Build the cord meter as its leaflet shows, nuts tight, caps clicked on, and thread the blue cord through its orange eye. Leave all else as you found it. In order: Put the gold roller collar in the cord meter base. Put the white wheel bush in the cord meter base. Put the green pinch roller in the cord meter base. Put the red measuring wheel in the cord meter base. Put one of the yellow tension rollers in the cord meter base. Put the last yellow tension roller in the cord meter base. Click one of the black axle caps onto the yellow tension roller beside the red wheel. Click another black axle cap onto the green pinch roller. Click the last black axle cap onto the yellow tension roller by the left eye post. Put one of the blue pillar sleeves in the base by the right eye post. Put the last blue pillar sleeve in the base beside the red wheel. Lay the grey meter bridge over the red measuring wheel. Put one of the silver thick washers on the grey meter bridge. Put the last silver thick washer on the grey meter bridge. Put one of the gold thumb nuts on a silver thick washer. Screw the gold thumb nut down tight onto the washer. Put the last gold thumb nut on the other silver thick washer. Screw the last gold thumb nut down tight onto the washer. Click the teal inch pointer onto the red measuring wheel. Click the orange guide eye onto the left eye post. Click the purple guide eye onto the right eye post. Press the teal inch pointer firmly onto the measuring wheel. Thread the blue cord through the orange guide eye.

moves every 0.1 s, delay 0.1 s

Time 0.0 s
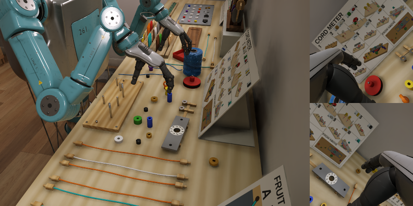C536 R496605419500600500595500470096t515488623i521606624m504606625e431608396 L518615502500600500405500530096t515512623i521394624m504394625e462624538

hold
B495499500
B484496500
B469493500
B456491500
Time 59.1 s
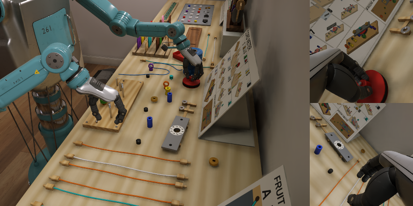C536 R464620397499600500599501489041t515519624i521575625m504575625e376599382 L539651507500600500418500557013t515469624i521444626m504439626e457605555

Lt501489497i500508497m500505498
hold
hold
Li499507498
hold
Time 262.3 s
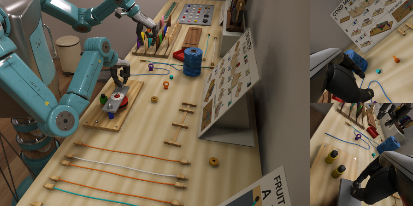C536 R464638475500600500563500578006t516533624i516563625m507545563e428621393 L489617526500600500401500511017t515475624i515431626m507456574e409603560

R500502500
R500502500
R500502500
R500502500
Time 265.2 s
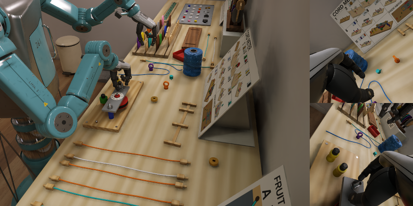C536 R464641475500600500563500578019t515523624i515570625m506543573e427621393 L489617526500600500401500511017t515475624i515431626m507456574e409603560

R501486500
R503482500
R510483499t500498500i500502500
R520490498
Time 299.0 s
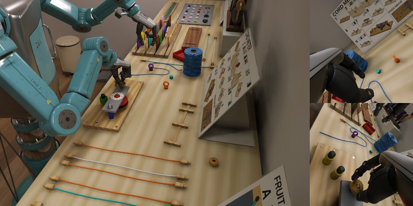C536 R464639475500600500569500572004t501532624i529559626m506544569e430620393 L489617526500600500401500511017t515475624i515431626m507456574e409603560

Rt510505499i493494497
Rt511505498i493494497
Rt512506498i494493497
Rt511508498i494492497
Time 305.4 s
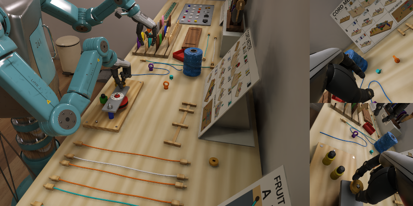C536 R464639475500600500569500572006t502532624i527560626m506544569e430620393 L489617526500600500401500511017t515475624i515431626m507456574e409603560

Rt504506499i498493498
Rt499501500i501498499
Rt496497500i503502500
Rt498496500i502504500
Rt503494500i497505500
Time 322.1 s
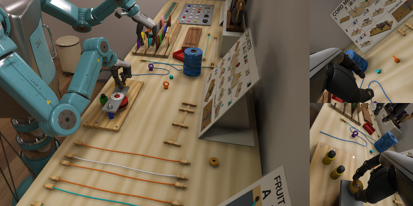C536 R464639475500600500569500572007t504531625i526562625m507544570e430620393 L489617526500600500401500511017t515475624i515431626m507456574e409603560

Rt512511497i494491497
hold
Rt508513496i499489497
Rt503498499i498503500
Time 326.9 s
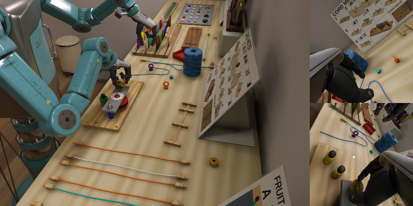C536 R464639475500600500569500572019t513523624i518570625m507544570e430620393 L489617526500600500401500511017t515475624i515431626m507456574e409603560

Rt490509500i509492500
Rt500510500i501491499
Rt507512499i494489497
Rt510512499i493489497
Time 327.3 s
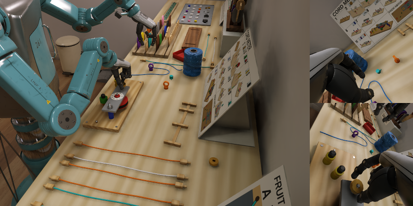C536 R464639475500600500569500572005t498532625i532561625m507544570e430620393 L489617526500600500401500511017t515475624i515431626m507456574e409603560

Rt511507499i495492497
Ri495492497
Rt511507499i494492497
Rt511507498i493493497
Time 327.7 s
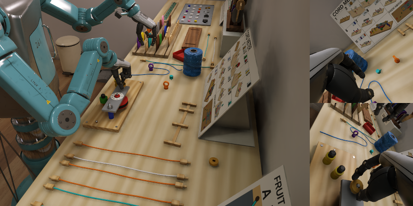C536 R464639475500600500569500572004t502533625i529560625m507544570e430620393 L489617526500600500401500511017t515475624i515431626m507456574e409603560

Rt512508497i492492496
Rt512509497i492492496
Rt512510497i494491497
Ri496490497
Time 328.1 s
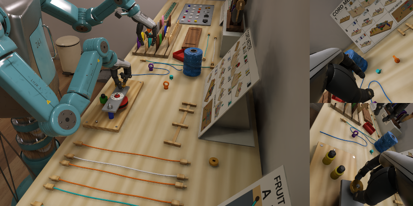C536 R464639475500600500569500572009t508529624i522564625m507544570e430620393 L489617526500600500401500511017t515475624i515431626m507456574e409603560

Rt508512496
Rt503498499i498502500
Rt502495500i499505500
Rt500495500
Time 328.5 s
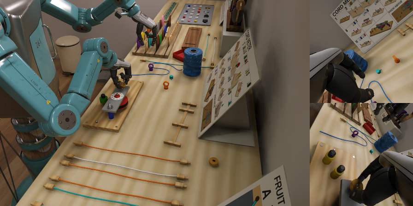C536 R465639475500600500569500572012t516527624i515566625m507544570e430620393 L489617526500600500401500511017t515475624i515431626m507456574e409603560

Rt494498500i505503500
Rt486502500i512498500
Rt483507500i516494500
Rt487509500i512491500
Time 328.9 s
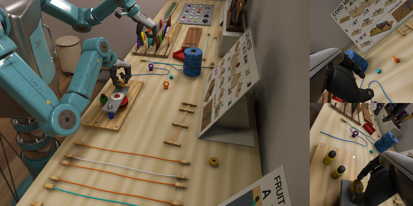C536 R464639475500600500569500572018t510524624i521570625m507544570e430620393 L489617526500600500401500511017t515475624i515431626m507456574e409603560

Rt496509499i504491499
Rt505511499i497490498
Rt509512499i493489497
Rt510507500
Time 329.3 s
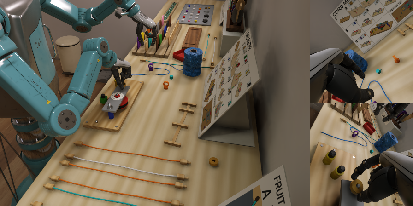C536 R464639475500600500569500572002t499534624i531559624m507544570e430620393 L489617526500600500401500511017t515475624i515431626m507456574e409603560

Rt510506500i495493498
Rt511506499i495493497
Rt512507498i494493497
Rt512507498i493493497
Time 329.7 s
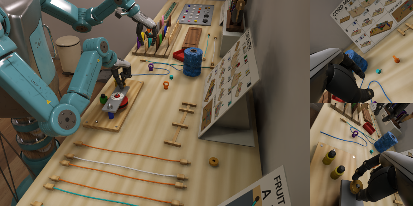C536 R464639475500600500569500572004t502533625i528560625m507544570e430620393 L489617526500600500401500511017t515475624i515431626m507456574e409603560

Rt513508497i493493496
Rt512510497i493492496
Rt511511497i494490497
Rt510512496
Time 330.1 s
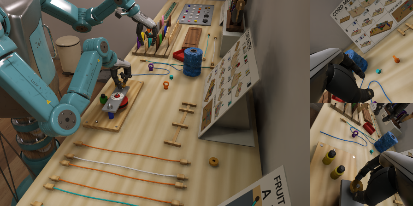C536 R464639475500600500569500572010t508529624i521564625m507544570e430620393 L489617526500600500401500511017t515475624i515431626m507456574e409603560

Rt505500499i498501500
Rt503497500i499504500
Rt501496500i499505500
Rt497497500i503503500
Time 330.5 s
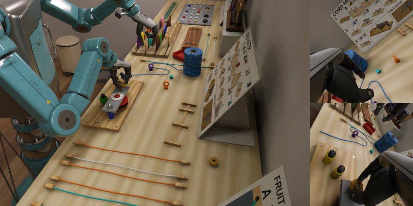C536 R464639475500600500569500572015t516526624i515567625m507544570e430620393 L489617526500600500401500511017t515475624i515431626m507456574e409603560

Rt490500500i510500500
Rt484505500i515495500
Rt484508500i514492500
Rt492509499i508492499
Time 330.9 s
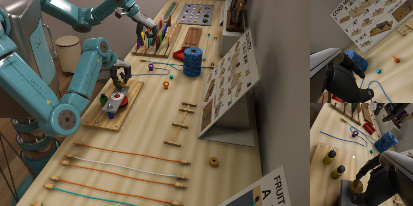C536 R464639475500600500569500572016t506525625i525568625m507544570e430620393 L489617526500600500401500511017t515475624i515431626m507456574e409603560

Rt501510499i499491498
Rt508512499i494489497
Rt509511499i493489497
Rt510507500i495492498
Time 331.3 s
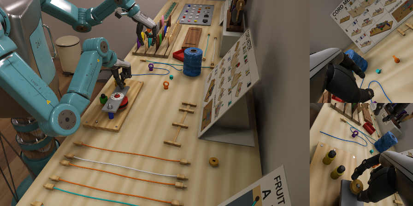C536 R464639475500600500569500572003t500534624i530559624m507544570e430620393 L489617526500600500401500511017t515475624i515431626m507456574e409603560

Rt511507499i495493497
Ri494493497
Rt512507498i493493497
Rt513508498i492493497
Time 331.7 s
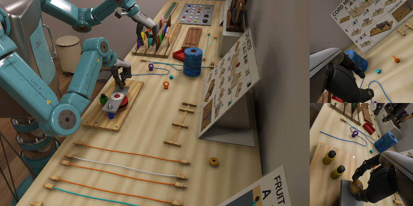C536 R464639475500600500569500572005t502532624i528560625m507544570e430620393 L489617526500600500401500511017t515475624i515431626m507456574e409603560

Rt514509497i493492496
Rt513511497i494491497
Rt511512497i496489497
Rt509513496i498489497
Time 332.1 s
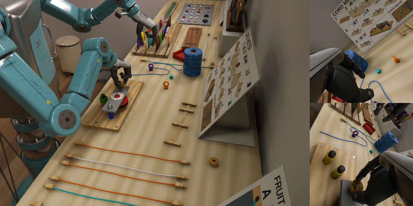C536 R464639475500600500569500572012t510527625i519565625m507544570e430620393 L489617526500600500401500511017t515475624i515431626m507456574e409603560

Rt504499499i498502499
Rt503496499i499505499
Rt500497500i500504500
Rt493499500i506502500
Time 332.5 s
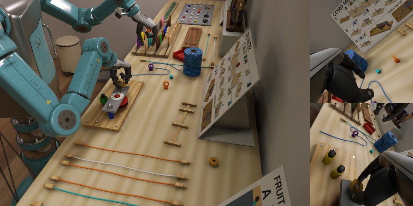C536 R464639475500600500569500572016t516525624i515568625m507544570e430620393 L489617526500600500401500511017t515475624i515431626m507456574e409603560

Rt486503500i513497500
Rt484508500i516493500
Rt489509500i511492500
Rt497510499i502491499
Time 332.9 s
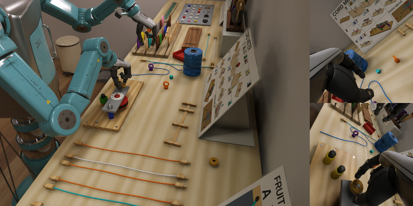C536 R464639475500600500569500572014t503526624i528567625m507544570e430620393 L489617526500600500401500511017t515475624i515431626m507456574e409603560

Rt505511499i495489498
Rt509512499i493488497
Rt511508500i495491498
Ri495492497
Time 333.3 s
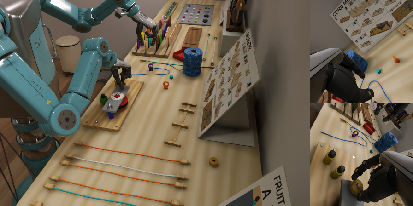C536 R464639475500600500569500572004t500533624i530559625m507544570e430620393 L489617526500600500401500511017t515475624i515431626m507456574e409603560

R500501500t511508499i494492497
Rt512508498i493493496
Rt513508497i492493496
Rt514509497i492492496
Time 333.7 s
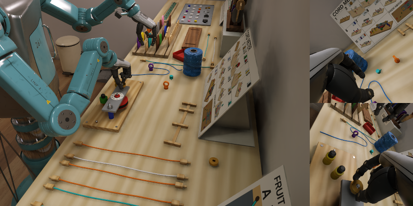C536 R464639475500600500569500572006t502531625i527561625m507544570e430620393 L489617526500600500401500511017t515475624i515431626m507456574e409603560

Rt514510497i493491497
Rt512512497i495489497
Rt510513496
Rt505500500i498501500
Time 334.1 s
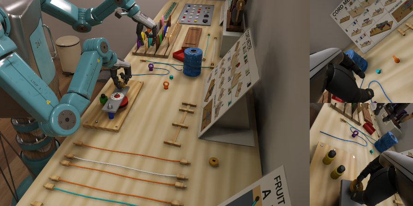C536 R464639475500600500569500572012t513527625i516566625m507544570e430620393 L489617526500600500401500511017t515475624i515431626m507456574e409603560

Rt503496500i499504500
Rt502496500i499504500
Rt497498500i504502500
Rt488501500i511499500
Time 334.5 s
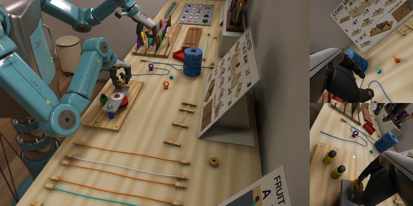C536 R464639475500600500569500572018t516524625i515570625m507544570e430620393 L489617526500600500401500511017t515475624i515431626m507456574e409603560

Rt483506500i515494500
Rt485508499i513492499
Rt494509499i506492499
Rt503511499i498490498
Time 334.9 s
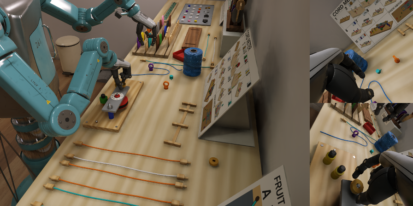C536 R464639475500600500569500572009t498529624i532563625m507544570e430620393 L489617526500600500401500511017t515475624i515431626m507456574e409603560

Rt509512499i493489497
Rt511508500
Ri495493498
Rt511506500i495493498
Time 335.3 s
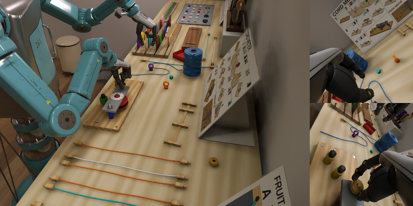C536 R464639475500600500569500572003t500534624i529559624m507544570e430620393 L489617526500600500401500511017t515475624i515431626m507456574e409603560

Rt512507498i494493497
Rt513507498i493493497
Rt513508497i492493496
Rt514509497i493492496
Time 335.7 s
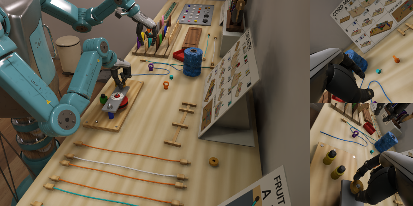C536 R464639475500600500569500573007t504531624i524562625m507544570e430620393 L489617526500600500401500511017t515475624i515431626m507456574e409603560

Rt514510497i494491497
Rt513511497
Rt509499500i496501500
Rt508497500i497504500
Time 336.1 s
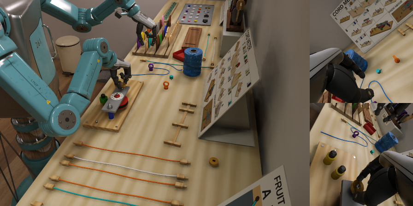C536 R464640475500600500569500573011t509528624i517565625m507544570e430620393 L489617526500600500401500511017t515475624i515431626m507456574e409603560

Rt508496500i498505500
Rt502497500i501503500
Rt492500500i508501500
Rt485504500i514496500
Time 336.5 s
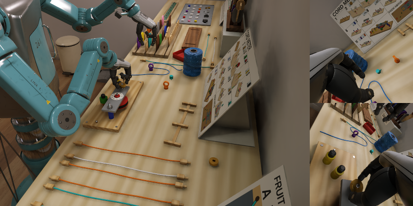C536 R464639475500600500569500572018t516524624i515570625m507544570e430620393 L489617526500600500401500511017t515475624i515431626m507456574e409603560

Rt483508500i515492500
Rt490509500i509492499
Rt500510500i501491499
Rt508512499i495489497
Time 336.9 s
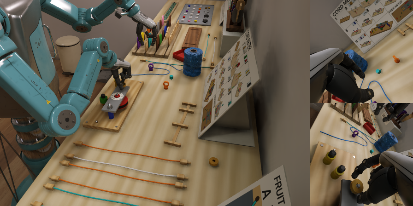C536 R464639475500600500569500572007t498531624i532562625m507544570e430620393 L489617526500600500401500511017t515475624i515431626m507456574e409603560

Rt510512499i493489497
Rt511507500i494492498
Rt511507499
Rt512507499i494492497
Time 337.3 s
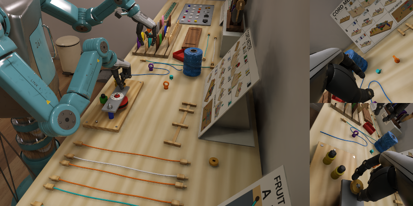C536 R464639475500600500569500572004t500533625i529560625m507544570e430620393 L489617526500600500401500511017t515475624i515431626m507456574e409603560

Rt513508498i493492496
Rt513508498i492492496
Rt514509497i492492496
Rt514509497i493492497
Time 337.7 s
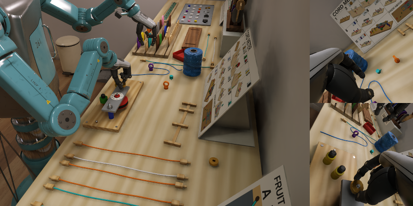C536 R464639475500600500569500572008t504531624i523563625m507544570e430620393 L489617526500600500401500511017t515475624i515431626m507456574e409603560

Rt515510497i495491497
hold
Rt510508499i499492498
Rt509501500i499500499
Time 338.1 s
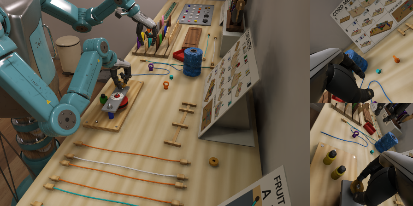C536 R464640475500600500569500573011t508528624i517564625m507544570e430620393 L489617526500600500401500511017t515475624i515431626m507456574e409603560

Rt509495500i498505500
Ri498505500
Rt504497500
Rt500499500
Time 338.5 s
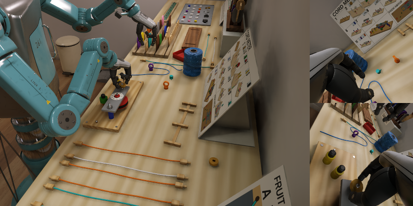C536 R464639475500600500569500572018t516524624i515569625m507544570e430620393 L489617526500600500401500511017t515475624i515431626m507456574e409603560

Rt498499500i500501500
Rt500501500i500499500
Rt500500501i500500501m500500502
hold
Rt499500500m500500502
Rt499498500i500502500m499500502
hold
R500501500t500498500m500500502
hold
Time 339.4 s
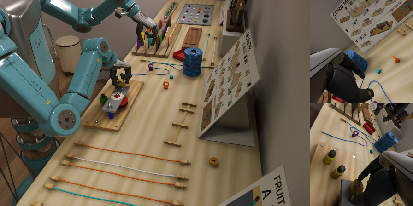C536 R464639475500600500569500572021t515522625i515572626m506544573e430620393 L489617526500600500401500511017t515475624i515431626m507456574e409603560

R500501500
R500501500
hold
R500501500
hold
R500501500
hold
R500501500
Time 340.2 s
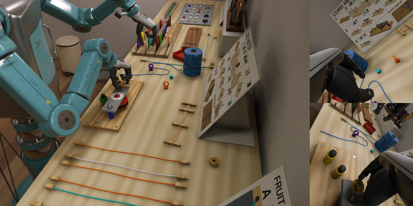C536 R464640475500600500569500572022t515521624i515573626m506544574e429620393 L489617526500600500401500511017t515475624i515431626m507456574e409603560

hold
R500501500
hold
R500501500
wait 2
R500499500
R500498500
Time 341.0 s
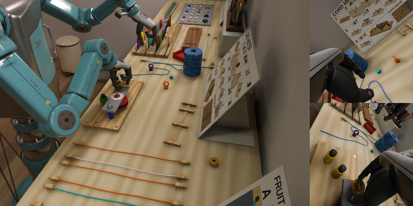C536 R464641475500600500569500572022t515521624i515573626m506544574e429620393 L489617526500600500401500511017t515475624i515431626m507456574e409603560

hold
R500498500
R500498500
R501498500
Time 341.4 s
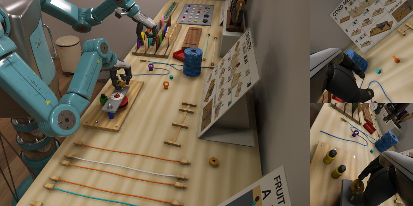C536 R464640475500600500569500572022t515521624i515573626m506544574e429620393 L489617526500600500401500511017t515475624i515431626m507456574e409603560

hold
R500499500
hold
hold
Rt500504500i500495500
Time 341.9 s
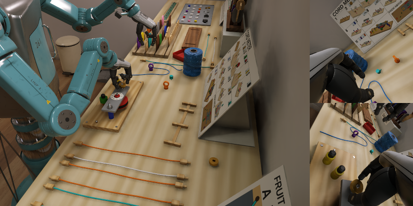C536 R464639475500600500569500572022t515521624i515573626m506544574e430620393 L489617526500600500401500511017t515475624i515431626m507456574e409603560

Rt500506500i500493500
Ri500493500
Rt500505500i500493500
Rt500502499i500496499
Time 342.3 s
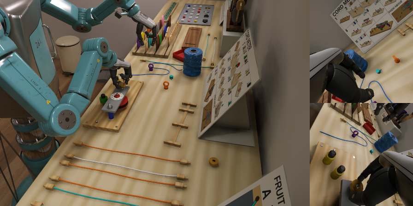C536 R464639475500600500569500572016t515525625i515567626m507544574e430620393 L489617526500600500401500511017t515475624i515431626m507456574e409603560

Rt500506498i501492497m500500499
Rt501511497i502488496m500500497
R500500500t501512497i502487496
Rm500500497
Rm500500497
Rm500500497
Rm500500497
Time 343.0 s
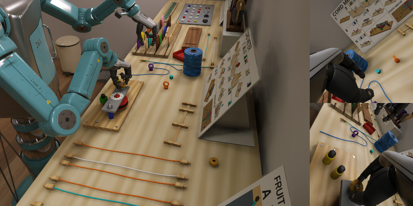C536 R464640475500600500569500572014t515526624i515565625m507544570e430620393 L489617526500600500401500511017t515475624i515431626m507456574e409603560

hold
Rm500500497
hold
Rm500500497
hold
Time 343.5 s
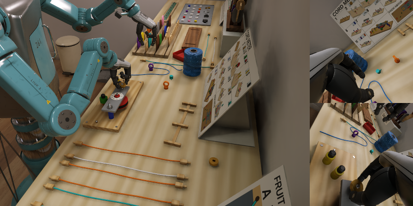C536 R464640475500600500569500572014t515526624i515565625m507544565e430620393 L489617526500600500401500511017t515475624i515431626m507456574e409603560

hold
Rm500501498
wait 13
R500500500500503500500
R500500500500509500500
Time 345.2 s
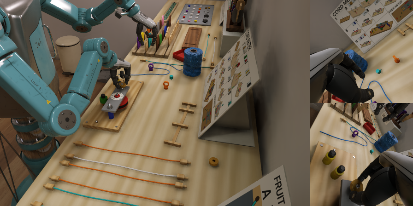C536 R464640475500600500569500572015t515526624i515565625m507545562e430620393 L489617526500600500401500511017t515475624i515431626m507456574e409603560

R500500500500514500500
R500500500500516500500t501510498i502490498
R500499500500516500500
R500500500500516500500t503510498
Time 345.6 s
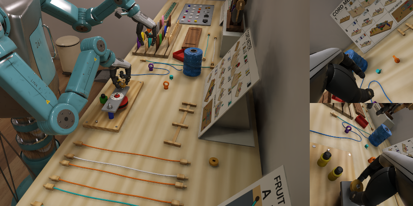C536 R464640475500600500581500559014t514526624i515565625m507545562e427622397 L489617526500600500401500511017t515475624i515431626m507456574e409603560

R499500500500516500500i501490497
R499500500499515500500t504511498i501490497
R500500500499515500500t504511498i501489497
R500500500500516500500
